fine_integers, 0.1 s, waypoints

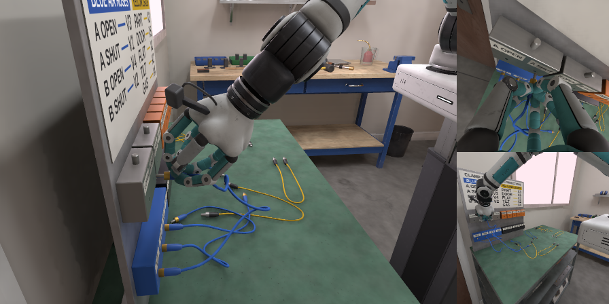R 743 384 280, 65 -5 -76, -30 -93 -20, 3, tips 0 -8 141, 8 -3 141, 4 6 140, -4 13 143, -11 -8 143. Base. Camera 661 797 520, 0 -90 -45, -100 -1 1
74288,38409,28007,-28180,5469,-10644,329,0,-848,14125,833,-305,14056,416,580,14016,-364,1281,14296,-1065,-824,14336,0,0,0

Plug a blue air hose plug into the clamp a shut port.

73962,38451,28072,-28156,5499,-10550,926,0,651,12986,-1397,429,12233,-850,-1162,12310,995,-1339,12021,1566,677,12018,-29,-4,2
